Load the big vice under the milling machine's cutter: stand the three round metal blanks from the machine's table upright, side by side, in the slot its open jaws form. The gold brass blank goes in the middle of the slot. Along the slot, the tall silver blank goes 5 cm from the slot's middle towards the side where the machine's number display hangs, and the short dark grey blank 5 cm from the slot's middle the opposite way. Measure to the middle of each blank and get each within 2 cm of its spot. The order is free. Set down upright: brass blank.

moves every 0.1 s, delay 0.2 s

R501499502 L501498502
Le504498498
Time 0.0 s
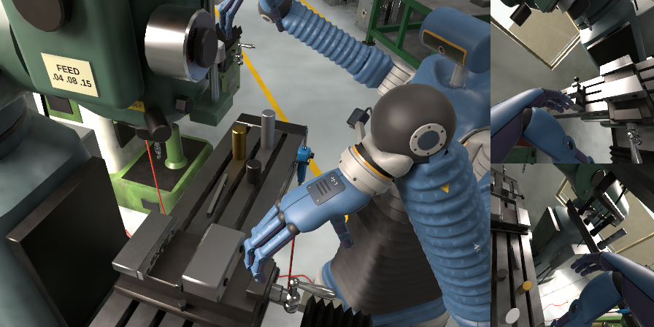C539 R507591493500600500404500473116t515473639i523611642m506611642r489611637e527609601 L523610338500600500596500527116t515527639i523389642m506389642r489389637e613658337

Le515489493
Re498503498 Le522485491
R502498501 L502497501e522485491
Re498502497 Le521484493
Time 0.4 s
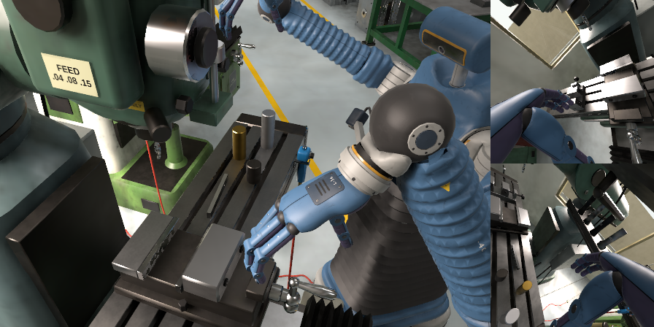C539 R507591493500600500404500473116t515473639i523611642m506611642r489611637e527609601 L523610338501600500596500527116t515527639i523389642m506389642r489388637e616656336

Le523482493
R500500502 Le521484494
Le518484496
Le517483497
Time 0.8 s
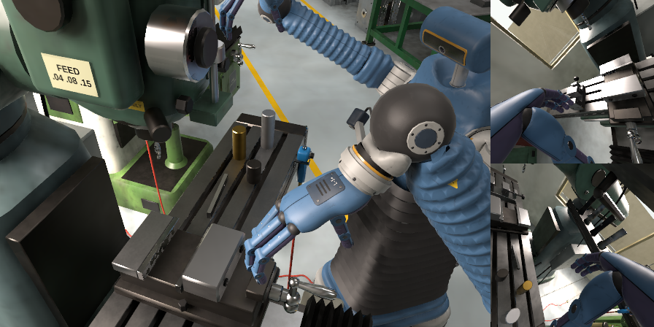C539 R507591493500600500404500473116t515473639i523611642m506611642r489611637e527609601 L523610338501600500596499527116t515527639i523389642m506389642r489388637e628646332

R501500502 Le516484498
Le515483499
L501497502e516483499
Le516484499
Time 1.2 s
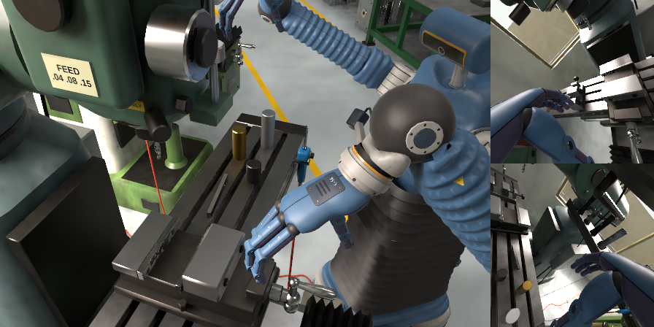C539 R507591493500600500404500473116t515473639i523611642m506611642r489611637e527610600 L523610338501600500596499527116t515527639i523389642m506389642r489388637e636638331

Le516484500
Le514485501
Le512484502
Le512483503
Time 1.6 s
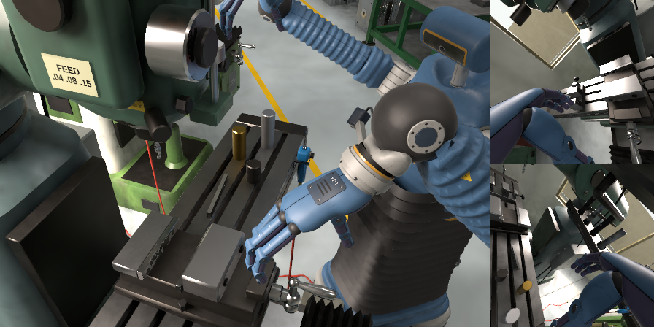C539 R507591493500600500404500473116t515473639i523611642m506611642r489611637e527609601 L523610338500600500596500527116t515527639i523389642m506389642r489388637e642632330

Le512483503
Le511483504
Le511483504
hold
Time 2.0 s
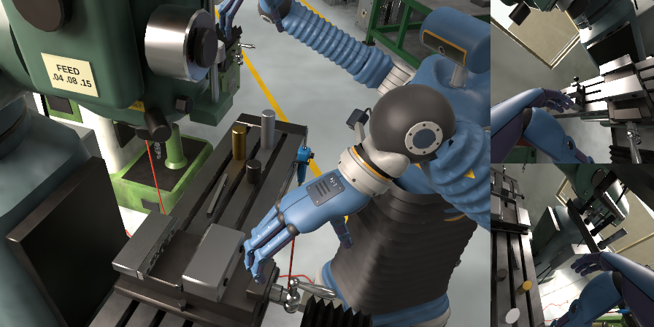C539 R507591493500600500404500473116t515473639i523611642m506611642r489611637e527610600 L523610338500600500596500527116t515527639i523389642m506389642r489388637e647625332

hold
hold
hold
hold
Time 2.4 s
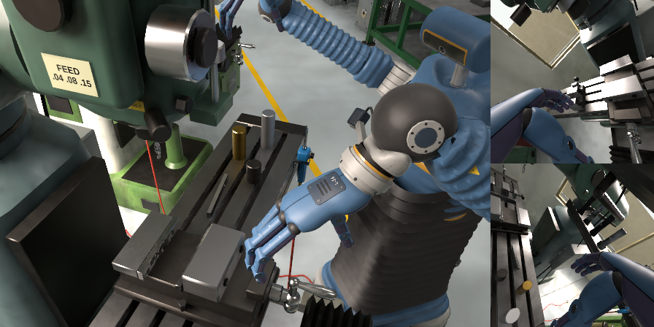C539 R507591493500600500404500473116t515473639i523611642m506611642r489611637e527610600 L523610338500600500596500527116t515527639i523389642m506389642r489388637e651620333

L500501512501501501500t500499500i500501500m500501500r500501500e501501500
L499506523503502503500t500497501i500504500m500504500r500504500e502504498
L497509534504503504500t500494502i500508500m500508500r500508500e501507497
L496511540505504504500t500491502i500510500m500510500r500510500e500508497
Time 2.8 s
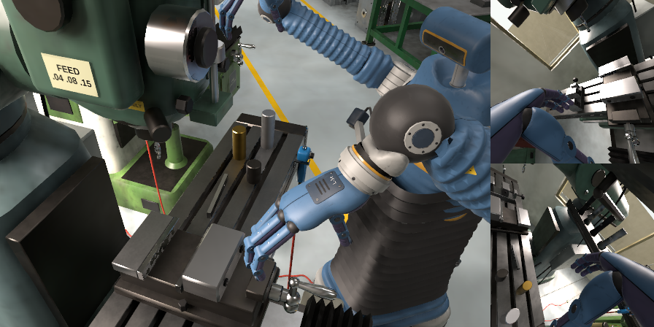C539 R507591493500600500404500473116t515473639i523611642m506611642r489611637e527610600 L522612343498600502597501526116t515525639i523391642m506390642r489390637e652621332

L495514545506505505500t500489501i500511500m500511500r500511500e500511496
L495515548507505505500t500491503i500510500m500511500r500510500e499511496
L495515549508505505500t500490501i500510500m500511500r500511500e498509497
L495515549508505506500t500489501i500511500m500511500r500511500e497510497
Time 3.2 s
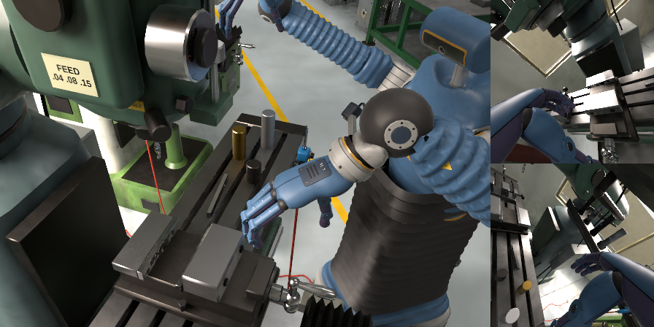C539 R507591493500600500404500473116t515473639i523611642m506611642r489611637e527610600 L520618359492599509598506521098t515515641i523402642m506402642r490401637e652623331

L495516549508505506500t500490502i500502500m500501500r500506500e496511497
L495515549507505505500t500486504i499507500m500502500e494509498
L495515549507505505500t500507500i500502500m500502500r500501500e493507499
L494515549507505506500t500505496i500505500m500505500r500503500e492508499
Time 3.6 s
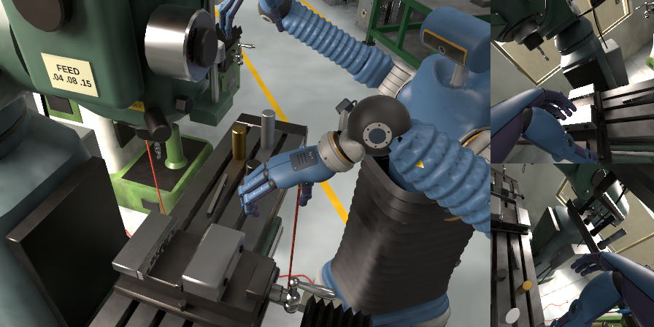C539 R507591493500600500404500473116t515473639i523611642m506611642r489611637e527609600 L517625380486597520598512514079t515505645i523411642m506411642r490413637e652627330

L494515549508505506500t500507495m500504500e491509499
L495516549508506505500i500501500e489507500
L495516549507506505500t500496499e487506501
L495515549507505506500t500496501e486505502
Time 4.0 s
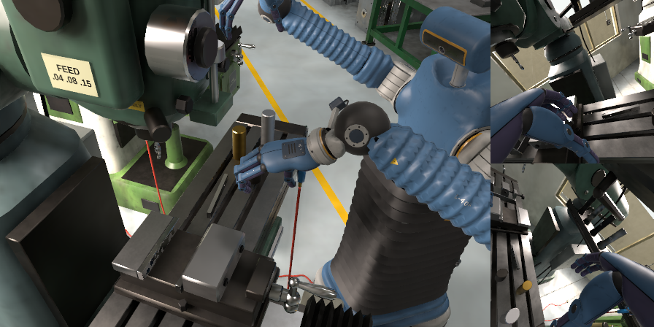C539 R507591493500600500404500473116t515473639i523611642m506611642r489611637e527610600 L513633404480592533598519507077t515508642i523416642m506416642r490415637e648630330

L494516549507505506500t500495501e484506502
L494516549507505505500t500486503i500509499m500505499e481506503
L495517548507505505500t500500499i501500500m501500500e480505504
L495519548508505506500t500498500i501500500m501500500e480509503
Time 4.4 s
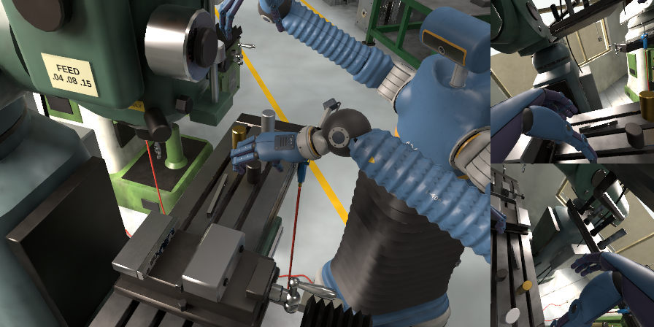C539 R507591493500600500404500473116t515473639i523611642m506611642r489611637e527610600 L510639422476588542597526503072t515503642i523416642m506416642r490415637e644631330

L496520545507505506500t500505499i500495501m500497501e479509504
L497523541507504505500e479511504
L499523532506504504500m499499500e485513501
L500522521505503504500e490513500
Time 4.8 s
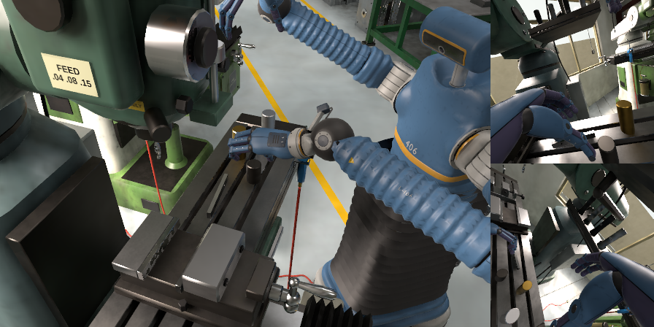C539 R507591493500600500404500473116t515473639i523611642m506611642r489611637e527609600 L508648442472581552594533499068t515500643i523417642m506416642r490415637e636633332

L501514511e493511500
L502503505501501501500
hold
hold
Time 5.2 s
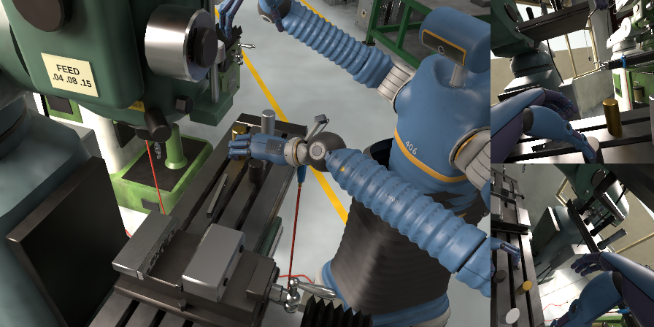C539 R507591493500600500404500473116t515473639i523611642m506611642r489611637e527609600 L507656450471576558593537497070t515502643i523416643m506416642r490415637e631638332

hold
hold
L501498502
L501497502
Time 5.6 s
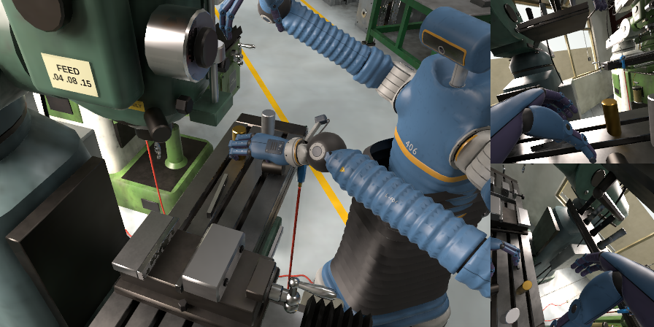C539 R507591493500600500404500473116t515473639i523611642m506611642r489611637e527609600 L507655450471576558593537497070t515502643i523416643m506416642r490415637e631638332

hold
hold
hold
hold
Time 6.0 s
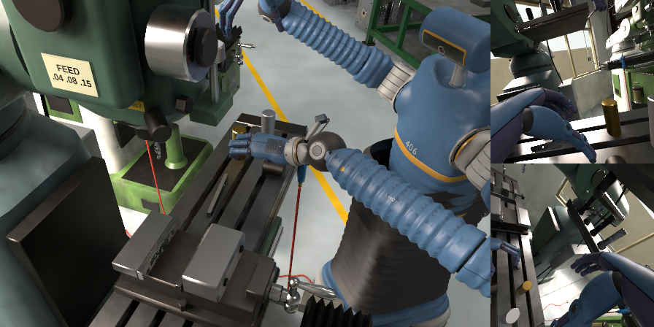C539 R507591493500600500404500473116t515473639i523611642m506611642r489611637e527609600 L507655450471576558593537497070t515502643i523416643m506416642r490415637e631638332

L501499502499501501500
L504499503496505505500
L507500504494509509500
L509500504493511511500
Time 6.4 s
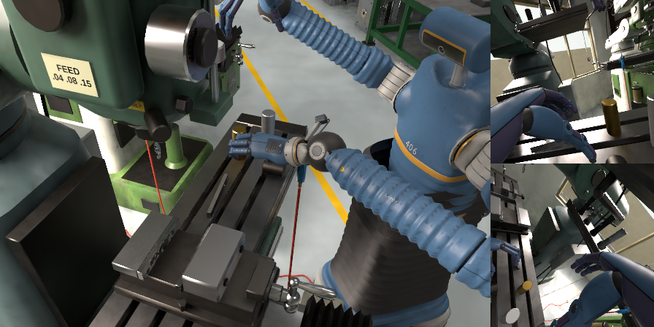C539 R507591493500600500404500473116t515473639i523611642m506611642r489611637e527609600 L508655450471577557591540493070t515502643i523416643m506416642r490415637e631638332

L509500504492512512500
L509499504492512512500
L508499504492512512500e503501499
L508499505492512512500
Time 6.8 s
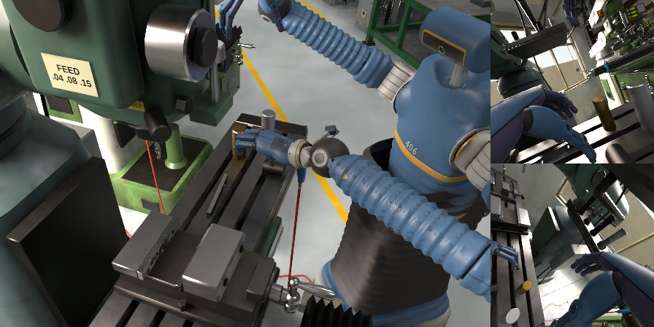C539 R507591493500600500404500473116t515473639i523611642m506611642r489611637e527609600 L511656451467578554582551476070t515502643i523416643m506416642r490415637e633640331

L509498505492512512500
L509498504493512511500
L509498504493512511500
L509498505492512512500
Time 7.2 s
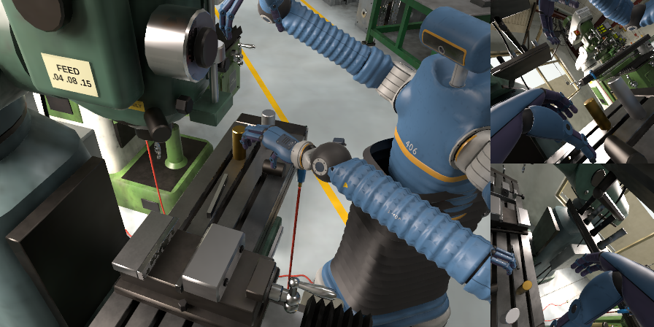C539 R507591493500600500404500473116t515473639i523611642m506611642r489611637e527609600 L514656452462578550566561455070t515502643i523416643m506416642r490415637e635641330

L509497505492513512500
L509497505492513512500
L509498504492512512500
L509498504492512512500e493522500
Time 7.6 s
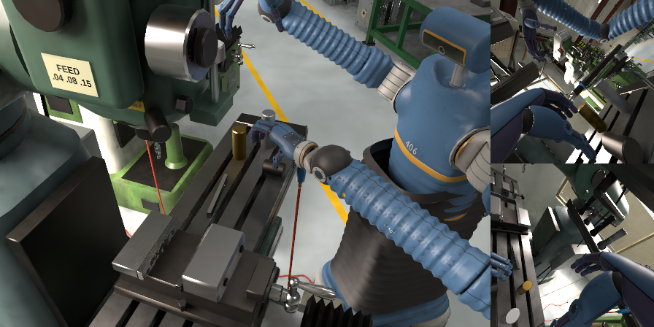C539 R507591493500600500404500473116t515473639i523611642m506611642r489611637e527609600 L517655453458577549545564438071t515502643i523416643m506416642r490415637e634650329

L509497504492512511500e491519502
L508497505492512511500e490520502
L508497505492512512500e491518502
L509499504492512512500e491517503
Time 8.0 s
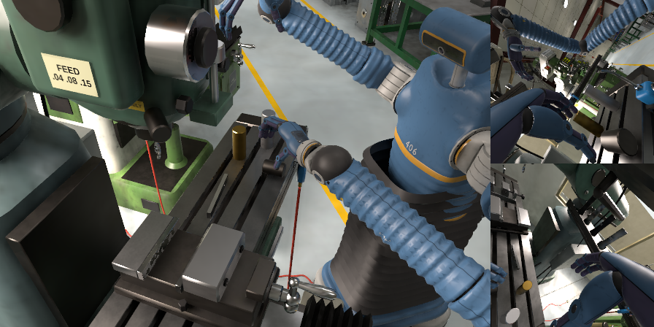C539 R507591493500600500404500473116t515473639i523611642m506611642r489611637e527610600 L520655454453575547522561424071t515502643i523416643m506416642r490415637e632658328

L509498503492512512500e493515502
L508498504492512511500
L508498504492512511500
L508500504492512511500
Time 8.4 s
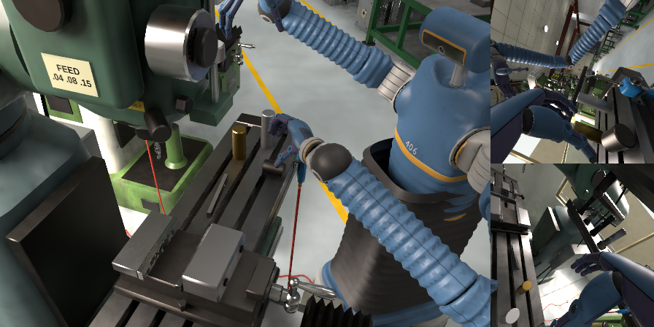C539 R507591493500600500404500473116t515473639i523611642m506611642r489611637e527609600 L524655455448572547497553416071t515502643i523416643m506416642r490415637e630665329

L508501504492512511500
L507503503492512512500
L506505503492512512500e493508503
L505506503492512511500
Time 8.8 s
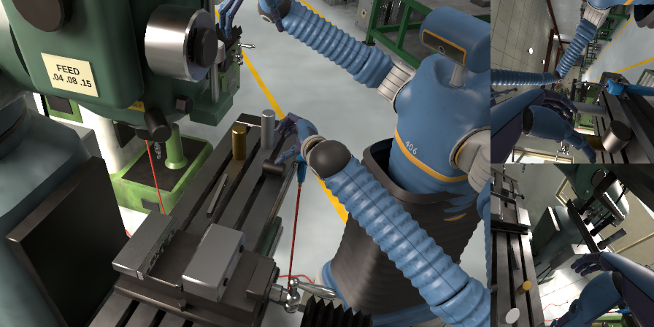C539 R507591493500600500404500473116t515473639i523611642m506611642r489611637e527609600 L526655457445568548473541413071t515502643i523416643m506416642r490415637e626669330

L504505502492512511500
L503506502492512511500
L502507501492512512500
L501507501492512512500
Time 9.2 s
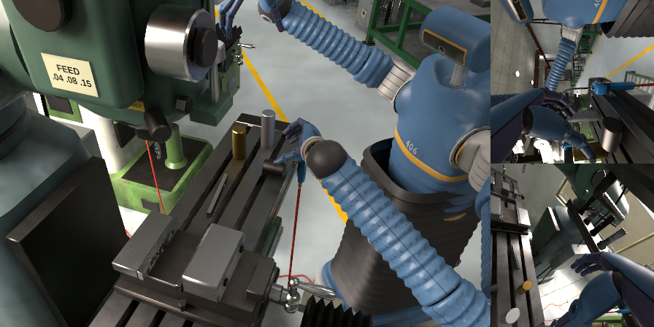C539 R507591493500600500404500473116t515473639i523611642m506611642r489611637e527609600 L528658457442563551450521416071t515502643i523416643m506416642r490415637e623673332

L501506501492511510500
L501503502495507506500e493501503
hold
hold
